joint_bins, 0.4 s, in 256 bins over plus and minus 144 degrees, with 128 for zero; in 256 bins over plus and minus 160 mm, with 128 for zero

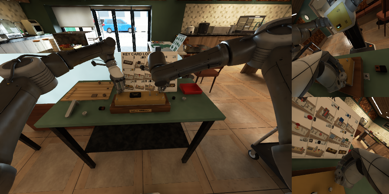R joints 108 50 -100 115 74 -87 127, 657 -133 96, 1 0 -100, 77 -64 1, 17, tips 16 33 134, 26 66 135, 7 66 135, -11 46 60. L joints 92 42 -72 65 134 -102 -95, 661 136 97, -1 -2 -100, 80 60 -2, 16, tips 16 -33 133, 26 -66 135, 7 -63 135, -11 -46 60. Torso joints 531. Base. Camera 142 -5 443, 79 -4 -62, -6 -100 0

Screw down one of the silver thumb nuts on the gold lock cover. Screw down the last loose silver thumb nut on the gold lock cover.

128 129 128 129 127 130 124 46 129 114 132 130 136 130 128 133 130 128 128 128 128 129 128 129 128 130 131 44 130 138 130 129 119 130 129 122 130 128 128 128 128 128 128 128
